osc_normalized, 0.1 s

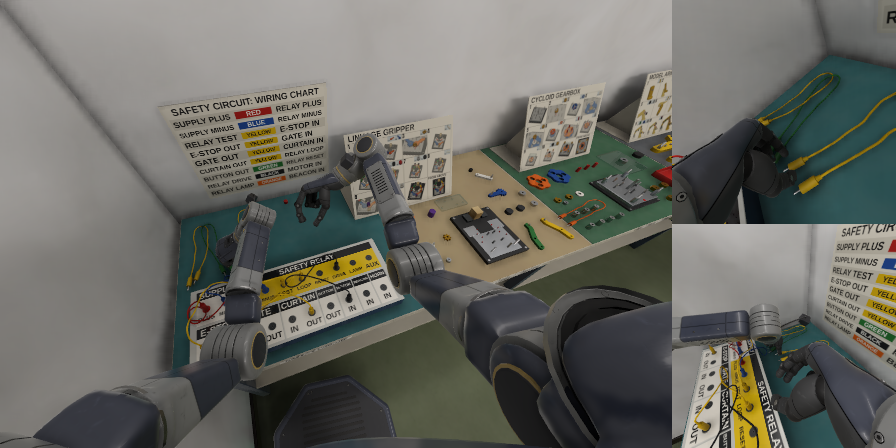R 535 -26 196, -55 34 -76, 52 85 0, 24, tips 15 28 124, 24 66 126, 7 67 126, -10 40 66, -21 39 60. L 564 214 33, 9 0 -100, 0 -100 0, 11, tips 14 -28 125, 15 -65 126, 6 -44 74, -10 -40 66, -21 -39 60. Base. Head -11 52. Camera 109 -15 708, 61 -12 -78, -19 -98 0

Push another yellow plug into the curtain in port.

[0.000, 0.000, 0.000, 0.000, 0.000, 0.000, 0.50, 0.000, 0.000, 0.000, 0.000, 0.000, 0.000, 0.000, 0.000, 0.000, 0.000, 0.000, 0.000, 0.000, 0.000, 0.000, -0.006, 0.000, -0.008, 0.000, 0.000, -0.028, 0.76, 0.000, 0.000, 0.000, 0.000, 0.000, 0.000, 0.000, 0.000, 0.000, 0.000, 0.000, 0.000, 0.000, 0.000, 0.000, 0.000, 0.000, 0.000, 0.000, 0.000]
